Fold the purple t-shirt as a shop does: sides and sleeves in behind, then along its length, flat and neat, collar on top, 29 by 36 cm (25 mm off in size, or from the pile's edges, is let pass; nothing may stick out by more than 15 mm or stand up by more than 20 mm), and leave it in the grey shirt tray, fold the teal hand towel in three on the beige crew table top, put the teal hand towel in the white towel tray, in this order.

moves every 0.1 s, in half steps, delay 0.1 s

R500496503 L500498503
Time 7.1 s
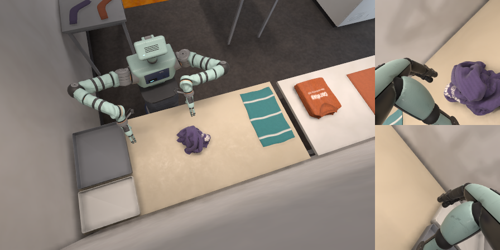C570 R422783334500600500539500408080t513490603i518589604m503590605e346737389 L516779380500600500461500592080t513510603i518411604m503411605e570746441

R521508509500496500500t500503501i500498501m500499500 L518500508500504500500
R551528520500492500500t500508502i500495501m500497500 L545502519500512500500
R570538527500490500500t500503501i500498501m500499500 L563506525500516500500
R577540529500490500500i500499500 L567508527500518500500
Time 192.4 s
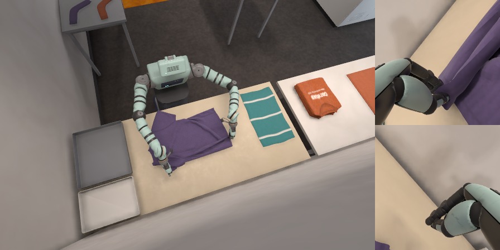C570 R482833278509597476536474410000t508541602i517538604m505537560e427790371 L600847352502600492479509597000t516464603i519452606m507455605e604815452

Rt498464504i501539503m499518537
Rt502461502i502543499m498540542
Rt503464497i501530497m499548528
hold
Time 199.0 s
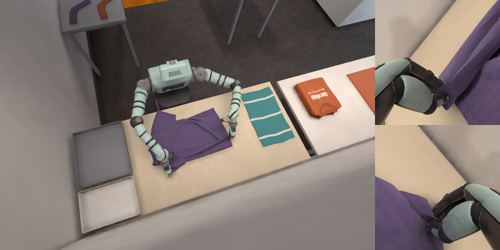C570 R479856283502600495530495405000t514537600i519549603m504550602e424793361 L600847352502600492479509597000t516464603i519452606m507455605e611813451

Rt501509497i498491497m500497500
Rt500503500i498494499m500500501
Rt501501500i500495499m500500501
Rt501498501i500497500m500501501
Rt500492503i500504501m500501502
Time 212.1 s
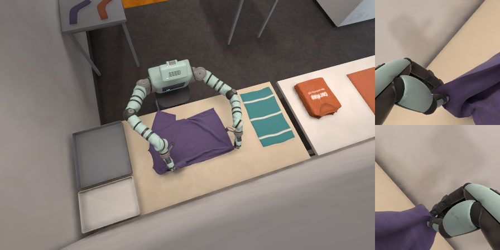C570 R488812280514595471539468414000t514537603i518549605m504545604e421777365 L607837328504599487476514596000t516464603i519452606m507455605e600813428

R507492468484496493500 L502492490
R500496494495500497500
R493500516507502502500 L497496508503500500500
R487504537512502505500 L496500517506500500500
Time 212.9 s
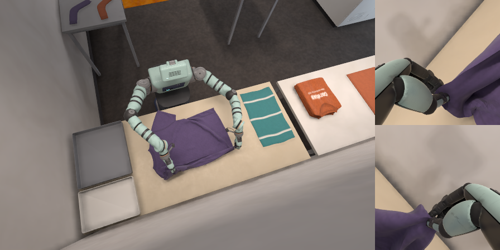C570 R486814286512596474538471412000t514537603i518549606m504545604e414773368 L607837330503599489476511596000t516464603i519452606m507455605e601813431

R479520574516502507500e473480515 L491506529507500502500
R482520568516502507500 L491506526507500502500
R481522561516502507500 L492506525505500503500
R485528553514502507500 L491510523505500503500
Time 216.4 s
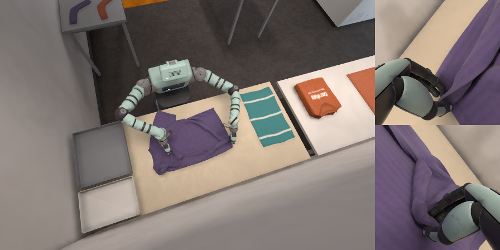C570 R476851323500600500538500407020t512523605i518556605m503556605e402777370 L601851345500600500475500597021t513477605i518444605m503444605e607816441

Lt500503500
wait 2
Rt500498500i500502500m500502500 Lt500502500i500498500m500498500
Rt500496500i500504500m500504500 Lt500505500i500495500m500495500
hold
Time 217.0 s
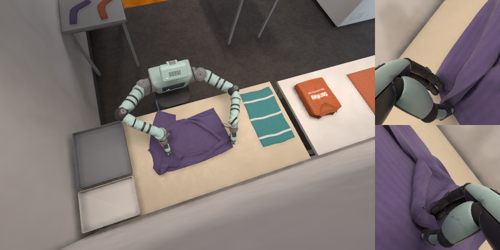C570 R476851323500600500538500407028t512519605i518560605m503560605e402777370 L601851345500600500475500597028t513481604i518440605m503440605e607816441

Lt500503500
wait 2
Rt500498500i500502500m500502500 Lt500502500i500498500m500498500
Rt500495500i500505500m500505500 Lt500505500i500496500m500496500
hold
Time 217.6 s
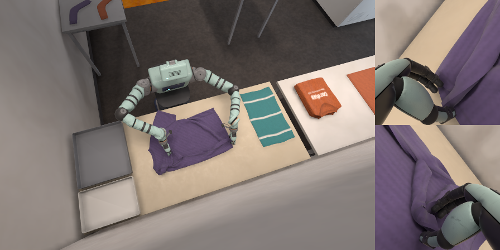C570 R476851323500600500538500407038t512514605i518565605m503565605e402777370 L601851345500600500475500597038t512486605i518435605m503435605e607816441

hold
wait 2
Rt501498500i500502500m500502500 Lt500502500i500498500m500498500
Rt501495500i500504500m500504500 Lt500504500i500495500m500495500
Ri500504500
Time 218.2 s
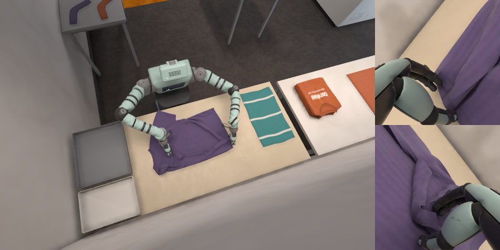C570 R476851323500600500538500407045t513511605i518568605m503569605e402777370 L601851345500600500475500597045t512490605i518432605m503432605e607816441

Rt500497500
hold
hold
hold
R497488503 L500488503
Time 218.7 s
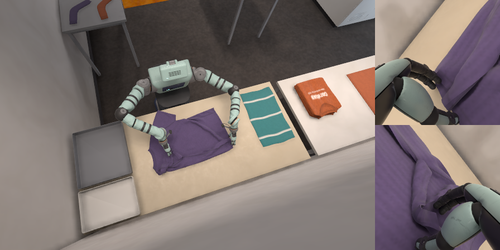C570 R476850323500600500538500407052t513507605i518572605m503572605e402777370 L601851345500600500475500597052t512493605i518428605m503428605e607816441

R497478503 L500480503
R500468503 L500470503
R500464503 L501466502
R498474501e504484505 L500476503
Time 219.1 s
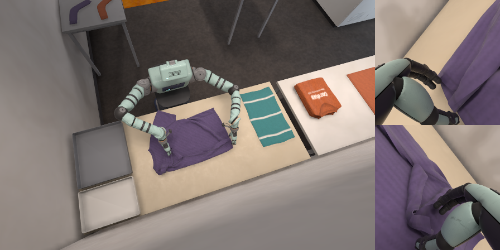C570 R476845323500600500538500407052t513507605i518572605m503572605e401775371 L602846345500600500475500597052t512493605i518428605m503428605e607814441

Re508490501
hold
hold
R492482509500498500500 L482480507500504500500
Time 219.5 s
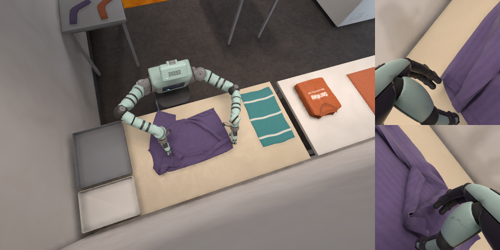C570 R476844323500600500538500407052t513507605i518572605m503572605e402773371 L602845345500600500475500597052t512493605i518428605m503428605e607814441

R485470516500496500500 L466466516500508500500
R482466518500496500500 L460462518499510498500
R482464518500496500500 L460464518500510500500
R483466517500496500500 L461464515501508502500
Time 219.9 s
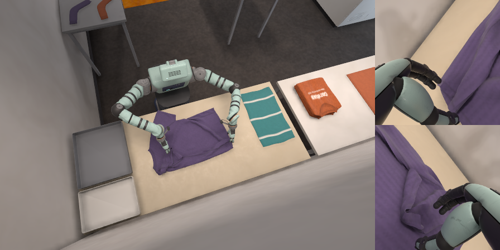C570 R472837326500600500540500408052t513507605i518572605m503572605e396771375 L594838348500600500482500598052t512493604i518428605m503428605e608810442

R485466516500496500500 L461464515500508500500
R485466516 L461464515500510500500
R484466519500496500500 L462464517501510502500
R484466519 L462462517500508500500
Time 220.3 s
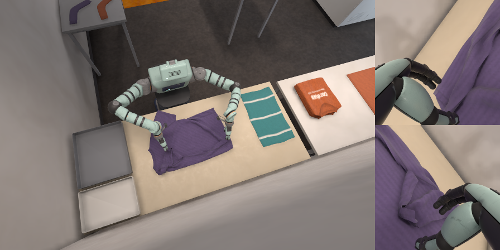C570 R469830330500600500543500410052t513507605i518572605m503572605e391769379 L585831351500600500489500599052t512493604i518428605m503428605e608807442

R483466517501496502500 L462462517500508500500
R483466517501496502500 L461464515501510502500
R485468516500496500500 L463468516501510502500
R489480509 L478478511
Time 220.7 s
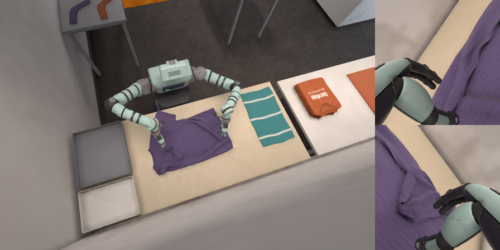C570 R466823333500600500546500411052t513507605i518572605m503572605e386767383 L577823355500600500496500600052t512493605i518428605m503428605e607803441

R497492505
hold
hold
L498496501
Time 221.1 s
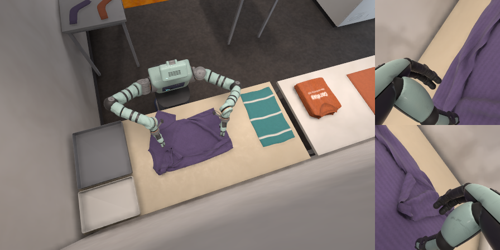C570 R465823333500600500546500411052t513507605i518572605m503572605e386767383 L576823355500600501496499600052t512493604i518428605m503428605e607803441

R501496504502502499500
R507498508506504492500
R515502514514508485500
R524502519521514479500e508500493
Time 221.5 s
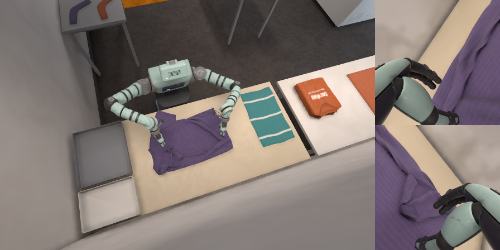C570 R468823336508599508542504409052t513507605i518572605m503572605e386768383 L576822355500600500496500600052t512493605i518428605m503428605e607803441

R532500522528520471500e510498494
R539496527537524463500e509502492
R547492531545530457500e509506489
R553486531552538453500e511506488
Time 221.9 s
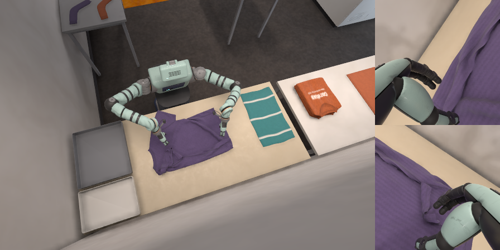C570 R477823341535589528528519406052t513507605i518572605m503572605e388768382 L576822355500600500496500600052t512493604i518428605m503428605e607803441

R557478527561544448500e511512485
R561466519570550443500e511512485
R560456509578558441500e512508487
R557448496587564442500e513512484
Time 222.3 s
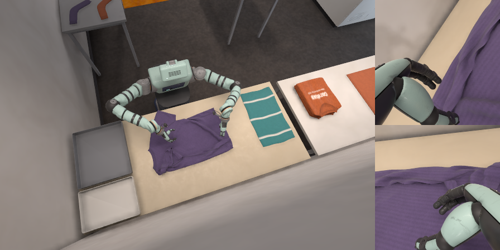C570 R494813346583537541507566425052t513507605i518572605m503572605e390769380 L576822355500600500496500600052t512493605i518428605m503428605e607803441

R548444480594568441500e514516483
R538444462603572438500e513516484
R527450443611574439500e511520482
R513460429615576441500e513522481
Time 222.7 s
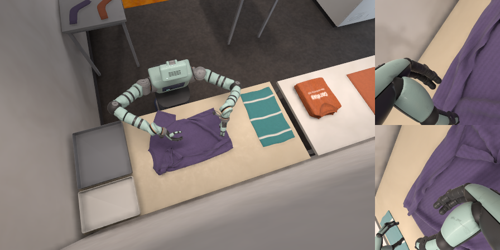C570 R502800333597478492521597490052t513507605i518572605m503572605e392772377 L576822355500600500496500600052t512493605i518428605m503428605e607803441

R498476418620580440500e513518484
R485496415622580440500
R473520416625580440500
R463540423627580442500
